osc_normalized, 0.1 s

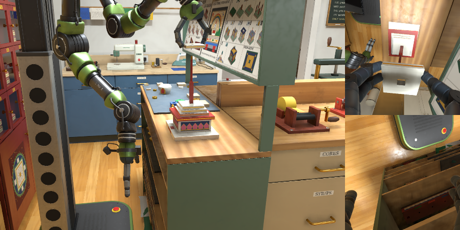R 229 -388 744, 8 20 -98, 19 96 21, 126, tips 0 -88 137, 12 87 138, -12 87 138. L 478 -238 1199, 0 -19 -98, 100 0 0, 63, tips 0 40 144, 12 -41 146, -12 -41 146. Base. Camera 202 -1360 1277, 17 94 -30, 98 -18 1

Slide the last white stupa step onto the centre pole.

[0.000, 0.000, 0.000, 0.000, 0.000, 0.000, -1.00, 0.000, 0.000, 0.000, 0.000, 0.000, 0.000, 0.000, 0.000, 0.000, -0.001, -0.007, -0.012, 0.000, 0.000, 0.000, 0.23, 0.000, 0.000, 0.000, 0.000, 0.000, 0.000, 0.000, 0.000, 0.000, 0.000, 0.000, 0.000]
